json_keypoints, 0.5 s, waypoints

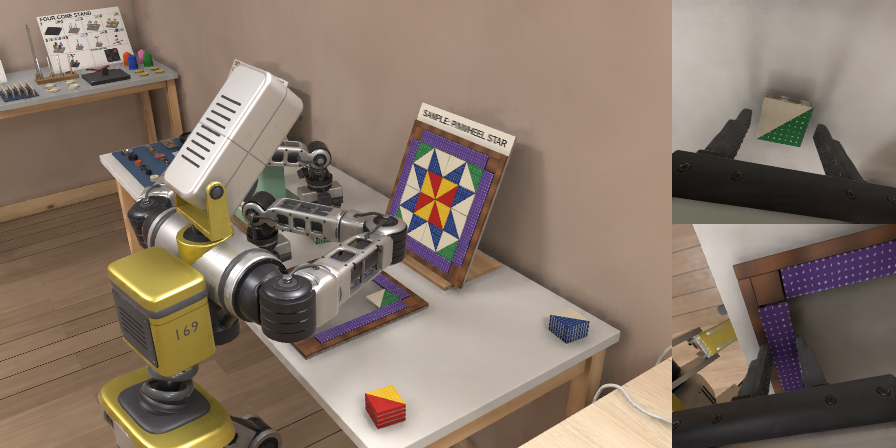R 241 118 820, 1 3 -100, 99 -16 1, 29. L 535 269 812, 0 0 -100, 92 -38 -1, 74. Base. Camera -492 -977 1658, 58 67 -46, 74 -67 -4
{"right": {"points": [240.0, 114.6, 940.3, 217.1, 121.8, 820.2, 265.5, 113.7, 820.5]}, "left": {"points": [535.9, 268.4, 932.0, 578.9, 251.0, 811.7, 492.0, 286.7, 812.2]}, "base": [0.0, 0.0, 0.000]}

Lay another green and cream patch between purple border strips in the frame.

{"right": {"points": [239.9, 115.2, 929.2, 218.6, 120.0, 809.3, 261.1, 112.9, 809.2]}, "left": {"points": [536.1, 268.2, 927.4, 567.3, 255.5, 807.2, 503.6, 281.9, 807.7]}, "base": [-0.2, 0.1, 0.000]}
